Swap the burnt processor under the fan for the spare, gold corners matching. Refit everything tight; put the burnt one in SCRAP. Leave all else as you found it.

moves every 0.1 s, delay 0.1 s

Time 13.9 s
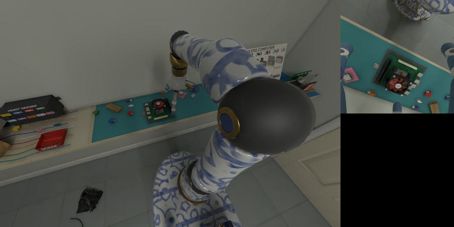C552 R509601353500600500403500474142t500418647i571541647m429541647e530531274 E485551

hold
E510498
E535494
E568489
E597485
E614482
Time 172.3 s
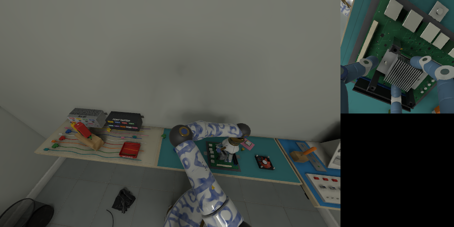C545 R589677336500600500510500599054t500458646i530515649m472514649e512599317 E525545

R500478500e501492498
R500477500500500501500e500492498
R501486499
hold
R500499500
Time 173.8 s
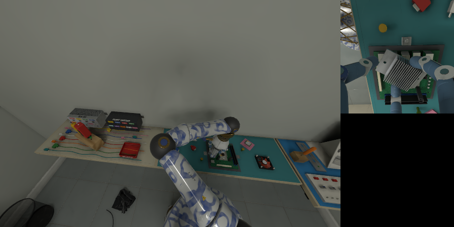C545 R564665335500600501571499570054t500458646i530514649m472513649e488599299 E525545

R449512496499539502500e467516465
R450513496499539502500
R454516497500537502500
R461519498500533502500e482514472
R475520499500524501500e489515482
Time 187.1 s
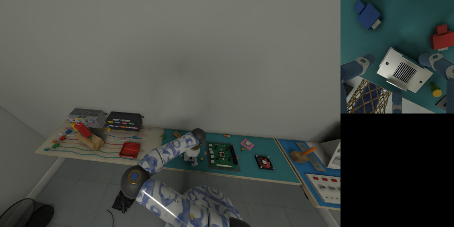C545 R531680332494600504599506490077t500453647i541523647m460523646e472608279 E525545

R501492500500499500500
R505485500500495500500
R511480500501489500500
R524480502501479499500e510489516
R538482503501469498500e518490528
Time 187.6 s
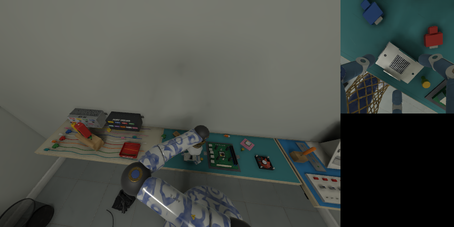C545 R536672333494600504599505508077t500453647i540523647m460523646e475603283 E525545

R550485504501462497500e526487536
R557488504501458497500e532487540
R560491504500456497500e538488541
R560494504500456497500e541489538
R559498504501457497500e544492535
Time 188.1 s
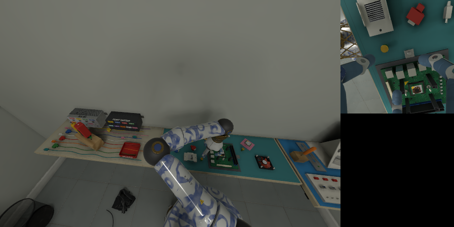C545 R567666335497600501565501576077t500453647i540523647m460523646e494596304 E525545

R556501504501459497500e543494530
R546506503500465498500e536498523
R534510502500473498500e526502516
R518516501500483498500
R507519501500492499500
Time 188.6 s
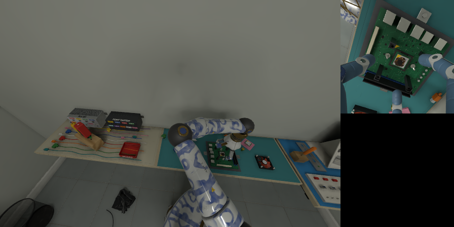C545 R588669336499600500515500599077t500453647i540523647m460523646e510594315 E525545

R501512501500497499500
R500504500
hold
hold
Rt500502500i491495500m509495501
Ri486492500m513493501
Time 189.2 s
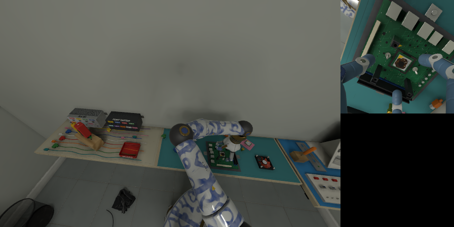C545 R589673336500600500511500599077t500453647i540523647m460523646e512596316 E525545

Rm513493500
hold
hold
hold
hold
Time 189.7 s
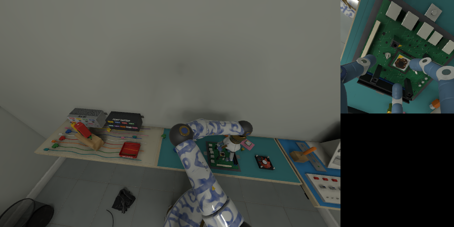C545 R589673336500600500511500599055t500455647i526515647m473516646e512596316 E525545

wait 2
R500511500
R500522500e501513504
R500521500e499512503
R500515499e500508502
R500507499e500504501
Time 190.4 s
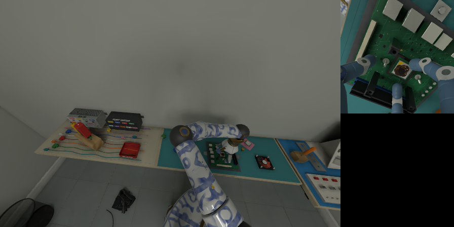C545 R589682336500600500511500599055t500455647i526515647m473516646e512601317 E525545

R500502500
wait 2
Ri494497500m505497501
Ri495498501
Ri495498501
Ri495497501m505497501
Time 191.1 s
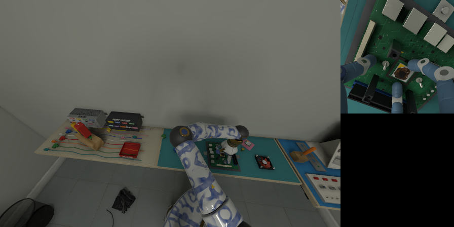C545 R589682336500600500511500599050t500455647i523513648m477513647e512602317 E525545

Ri495497501m505497501
Rm505497500
Ri495497500m507496499
Ri494497499m508496498
hold
hold
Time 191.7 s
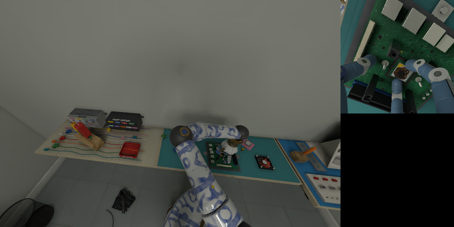C545 R589682336500600500511500599045t500455647i521511650m480511649e512601317 E525545

R500499499
R500498499
R500496499
R500493499
R500488500
R500483500
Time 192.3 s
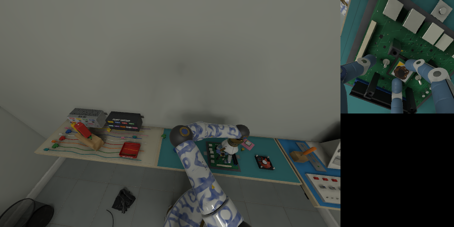C545 R589680336500600500511500599044t500455647i521511650m481509649e512599317 E525545

R500479500e499491497
R500478500e499492497
R500486500
R500495500
hold
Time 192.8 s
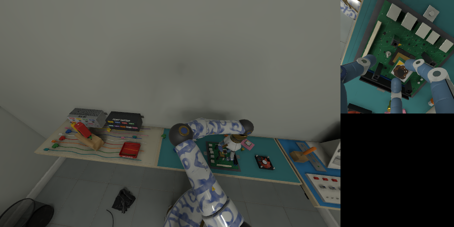C545 R589671336500600500511500599043t500455647i521510650m481509649e511595316 E525545

hold
R499489500
R496479500
R484479501e487491490
R471484502e475496484
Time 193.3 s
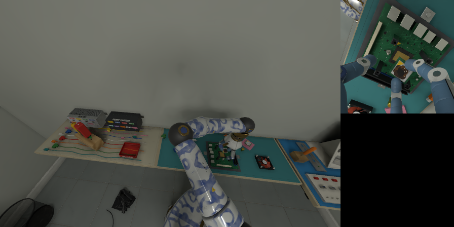C545 R587665336500600500511500599043t500455647i521510650m481509649e508592313 E525545

R458489503e467498478
R450493504e463500473
R447497505e463502470
R446499505e466503469
R446500505e468505468
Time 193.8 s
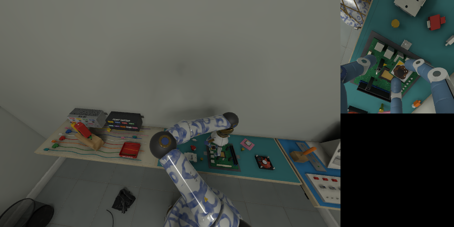C545 R562660338501600500511500599043t500455647i521510650m481509649e489592298 E525545

R446501505500501501500e472506469
R446502505e475506469
R447503504e479505470
R447504504e481507471
R447504505e484507473
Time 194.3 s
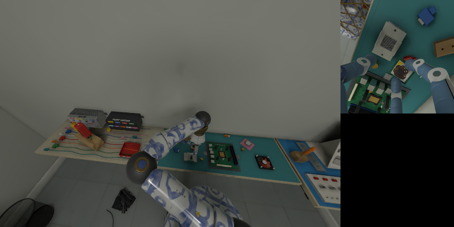C545 R532662341501600500512500599043t500455647i521510650m481509649e475596280 E525545

R447504505e487507476
R447505505e489507478
R446505505e491507481
R446505505e492508483
R447505505e494507487
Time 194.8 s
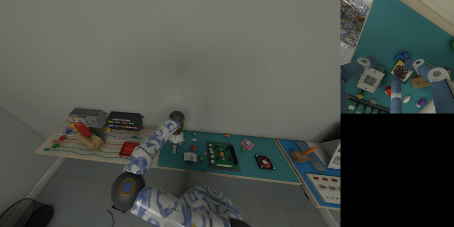C545 R502664344500600500512500599043t500455647i521510650m481509649e469601268 E525545

R447506506e496506491
R447506506e497506493
R447506506e498506497
R447506506e499506500
R447506506e500507504
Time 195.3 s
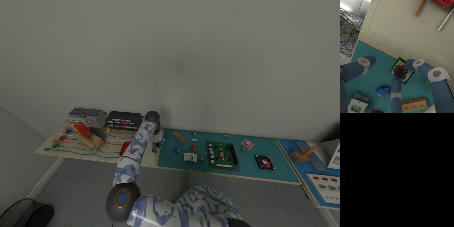C545 R473668346501600500512500599043t500455647i521510650m481509649e467605265 E525545

R447506506500501501500e501509507
R448506506e503507512
R448507506501500501500e504507517
R450507506e506508520
R459505506e508506520
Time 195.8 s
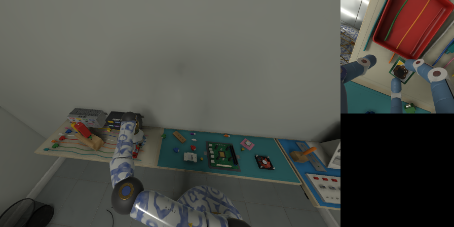C545 R444672348501600500512500599043t500455647i521510650m481509649e469610273 E525545

R470503505e507505521
R484501503
hold
hold
hold
